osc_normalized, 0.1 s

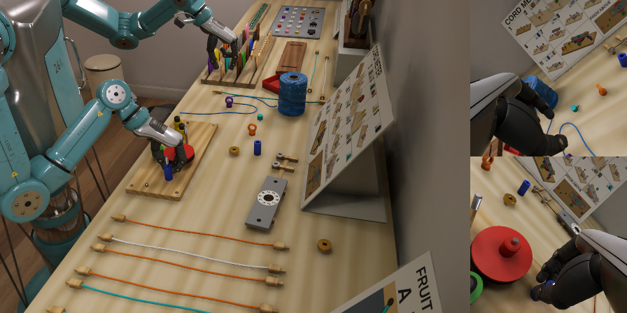R 350 -118 52, -1 1 -100, 94 -34 -1, 6, tips 16 34 124, 21 51 124, 4 59 126. L 536 180 175, 0 0 -100, -95 30 0, 17, tips 15 -25 124, 15 -69 126, 7 -44 74. Base. Camera 376 -909 643, 14 79 -59, 98 -18 -1

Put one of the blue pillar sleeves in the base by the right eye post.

[0.000, 0.001, -0.006, 0.000, 0.000, 0.000, 1.00, 0.000, 0.000, 0.000, 0.000, 0.000, 0.000, 0.000, 0.000, 0.000, 0.000, 0.000, 0.000, 0.000, 0.000, 0.000, 0.66, 0.000, 0.000, 0.000, 0.000, 0.000, 0.000, 0.000, 0.000, 0.000, 0.000, 0.000, 0.000]
